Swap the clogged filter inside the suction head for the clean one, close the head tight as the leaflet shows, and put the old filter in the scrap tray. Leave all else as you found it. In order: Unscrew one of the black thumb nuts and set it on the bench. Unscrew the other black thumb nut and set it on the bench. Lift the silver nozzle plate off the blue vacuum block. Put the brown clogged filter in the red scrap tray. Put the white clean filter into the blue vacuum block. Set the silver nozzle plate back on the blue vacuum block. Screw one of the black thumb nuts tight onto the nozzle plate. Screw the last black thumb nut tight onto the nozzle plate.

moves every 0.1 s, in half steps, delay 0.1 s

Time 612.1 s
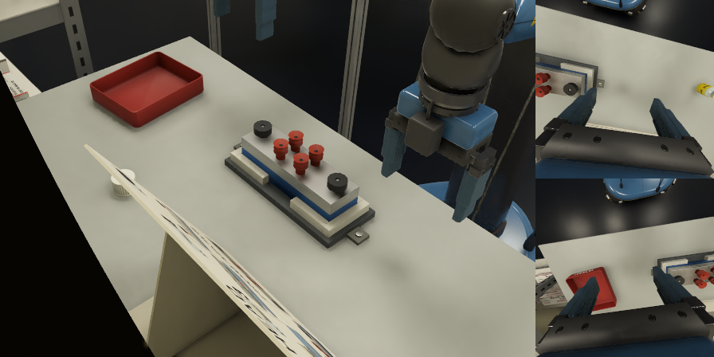C542 R495616466500600500567500426094e550583519 L552625379500600500567500426094e612576431

hold
L502500501
L503500503 B501500500
L505500504 B503500500
L506500507 B505500500
L508500508 B506500500
L510500508 B507500500
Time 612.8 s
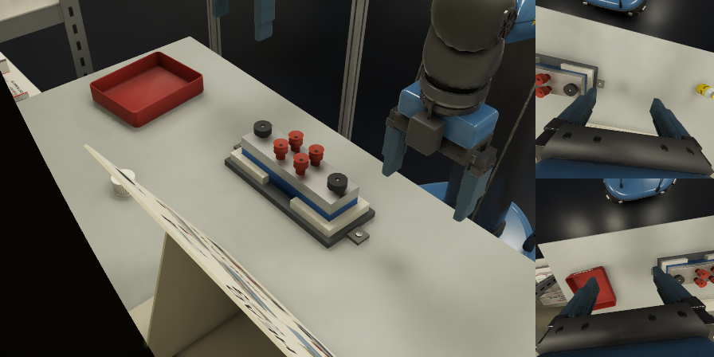C542 R494616465500600500567500426094e549583518 L552625379500600500567500426094e612577431

L513500510 B508500500
L514500513 B509500500
L515500515 B510500500
L517500516 B512500500
L517500516 B513500500
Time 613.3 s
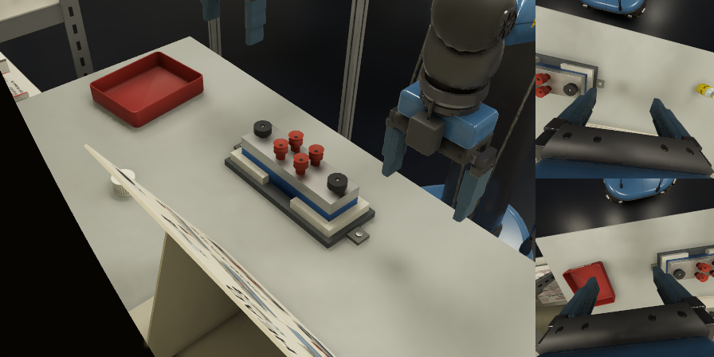C542 R491616463500600500567500426094e545583515 L552625379500600500567500426094e612579431

L519500517 B513500501
L520500519 B514500501
L524500521 B515500500
L524500521 B515500500
L524500521 B515500500
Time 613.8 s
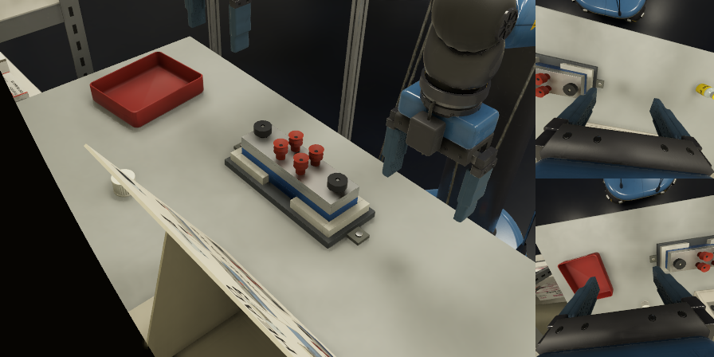C542 R485616457500600500567500426094e540583509 L552625379500600500567500426094e611583431

L523498523 B516500500
L523500523 B517500500
L524500521 B517500500
L524500521 B516500500
L526500522 B516500501
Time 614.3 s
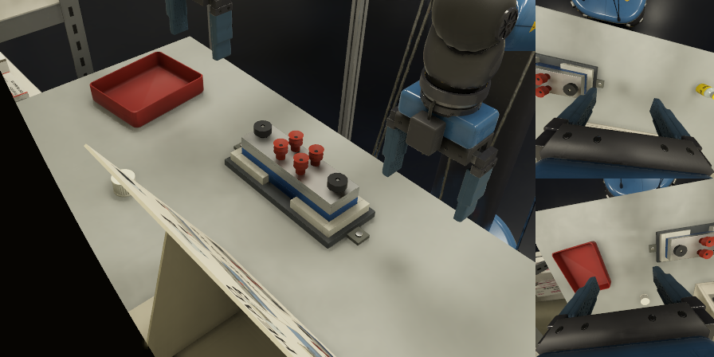C542 R478616451500600500567500426094e533583503 L552625379500600500567500426094e611586430

L525500523 B516500501
L523500523 B516500500
L522500520 B515500500
L521500517 B514500500
L521500517 B513500500
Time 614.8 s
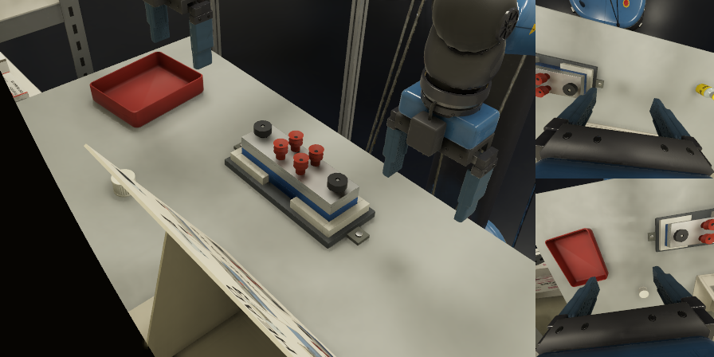C542 R472616445500600500568500426094e527583497 L553625379500600500568500426094e610588429

L518498519 B513500500
L518498519 B512500500
L515500515 B511500500
L514500513 B510500500
L512498512 B509500500
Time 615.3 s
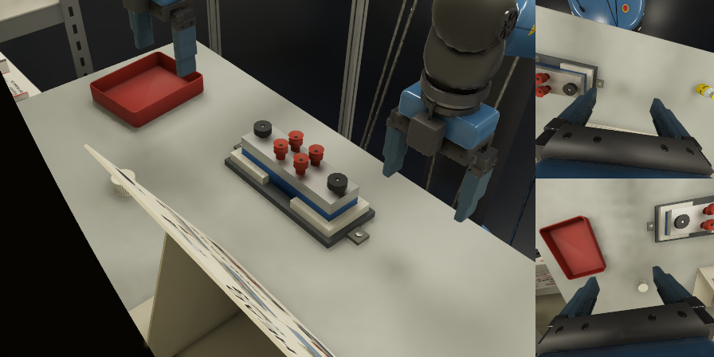C542 R467616440500600500568500426094e522583492 L553625379500600500568500426094e610589429

L511500509 B507500500
L510500508 B506500500
L508498508 B504500500
L506500507 B503500500
hold
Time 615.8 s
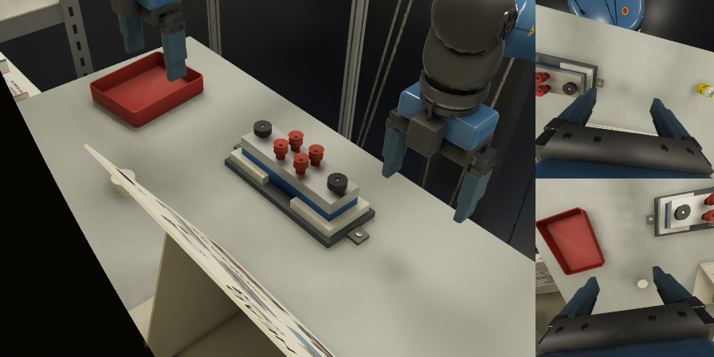C542 R464616437500600500568500426094e519583490 L552625378500600500568500426094e610590429

hold
hold
R512502497500500500497
R525504493500500500492
R532504492
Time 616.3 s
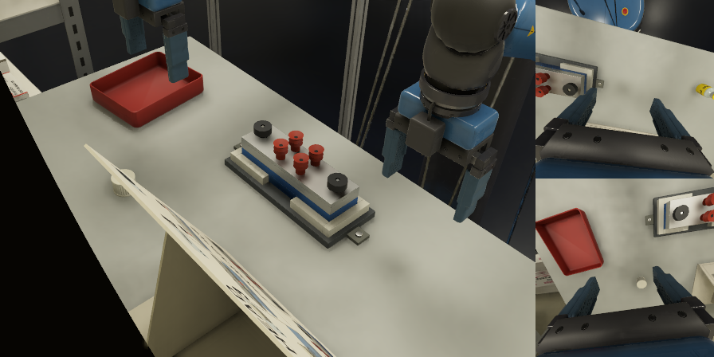C542 R465616437500600500567500426094e519583490 L552625379500600500568500426094e610590429

R538506492500500500486
R544508488
R547510485500500500493
R555510484
R562510483500500500493
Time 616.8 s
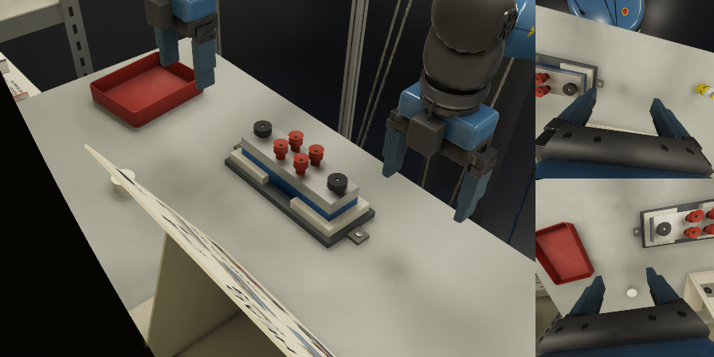C542 R477619433499600500567500426073e525585491 L552625379500600500568500426094e610590429

R564508482
R564506482501500498493
R563508483
R561510484498500499494
R554514486
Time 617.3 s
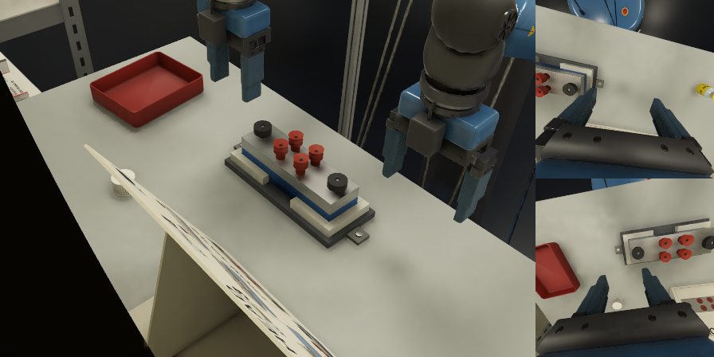C542 R495621428499600500568501426054e532587494 L552625379500600500568500426094e610590429

R546520489500500500495
R532530492
R516538494501500498497
R503534497
R500526500
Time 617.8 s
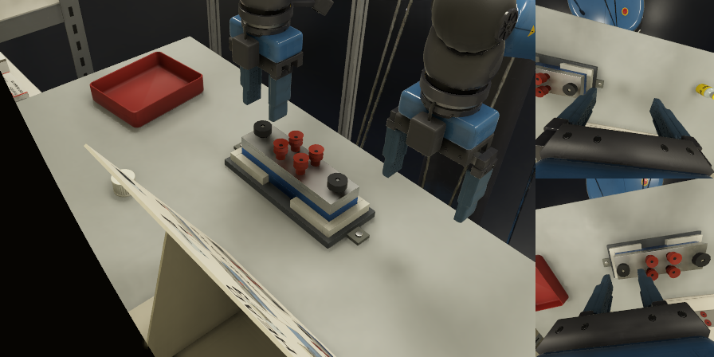C542 R504629426500600501567501426045e536588496 L553625379500600500568500426094e610590429

R499514502
hold
hold
hold
R500500500
R500502500
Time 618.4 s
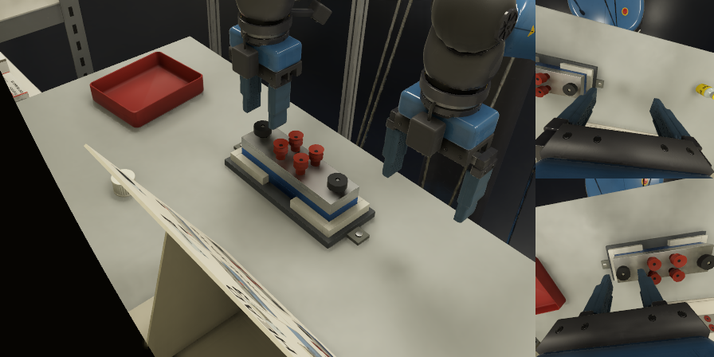C542 R504632426500600500567500426045e536588497 L553625379500600500568500426094e610590429

R500506500
R502510501500502500503
R501510503
R498510504
R499510502
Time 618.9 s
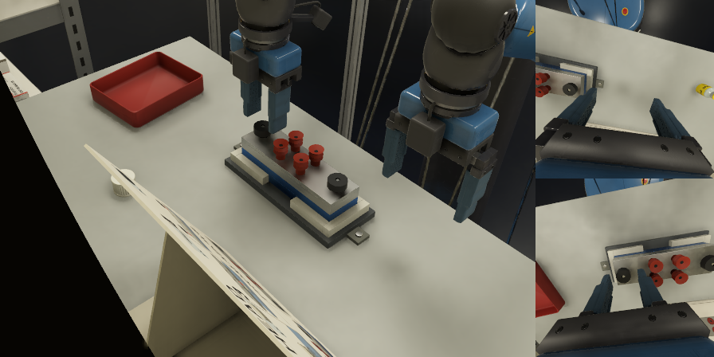C542 R504634426500600500567500425045e537588497 L552625379500600500568500426094e610590429

R500510500498500499495
R500510500
R499510502
R499510502499500502505
R500510500
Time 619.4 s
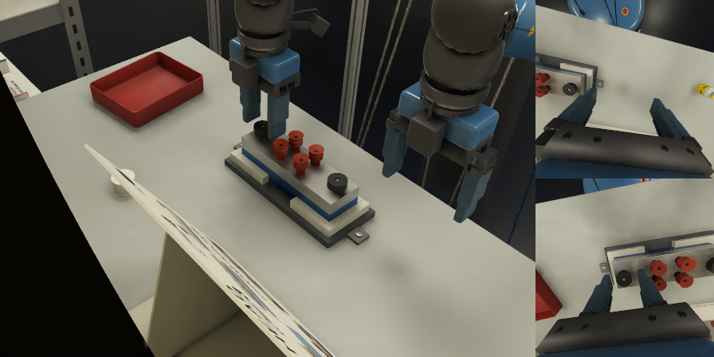C542 R503637426500600500567500426043e537589498 L552625379500600500568500426094e610590429

R502510501
R501510503
R499510502
hold
hold
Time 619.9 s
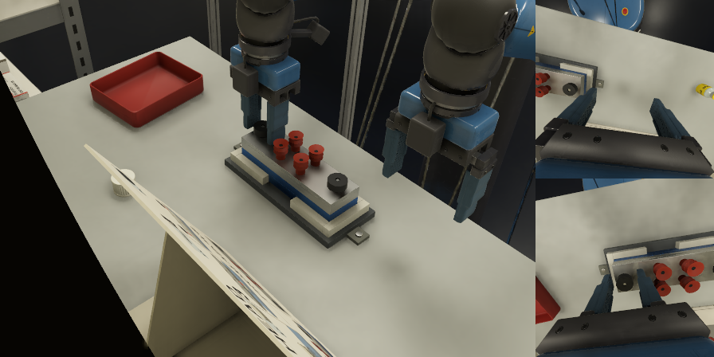C542 R503640427500600499567500426043e537589499 L552625379500600500568500426094e610590429

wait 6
R500500500501500498493
R498500499501500498460
R498500499500500500460
R500500500502500501460
R500500500500500500472
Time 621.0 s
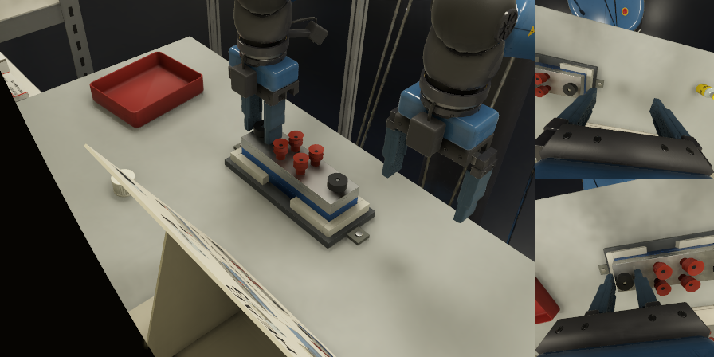C542 R503640426500600500567500426028e537589498 L552625379500600500568500426094e610590429

hold
hold
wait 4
R500500500500496500500
R500500500500494500500
R500500500500492500500
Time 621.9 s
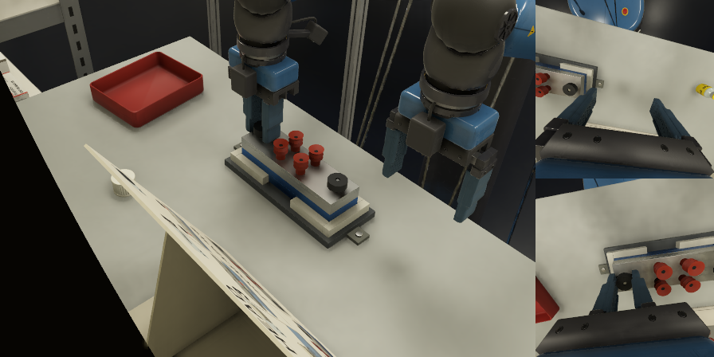C542 R503640426500600500568500427027e537589498 L552625379500600500568500426094e610590429

R500500500500492500500
R500500500500494500500
hold
hold
R500500500500496500500
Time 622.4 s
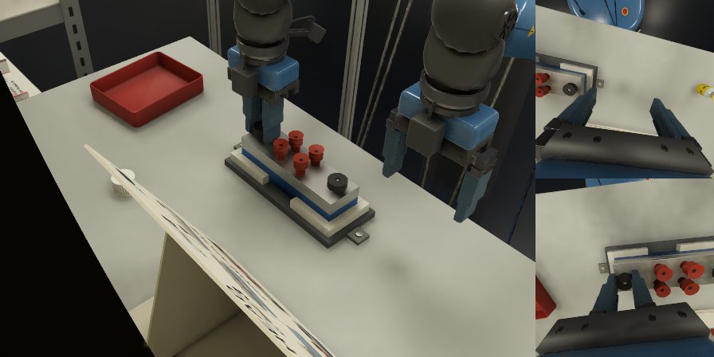C542 R503640426500600500571500430027e537589498 L552625379500600500568500426094e610590429

R500500500500490500500
R500500500500488500500
R500500500500490500500
hold
hold
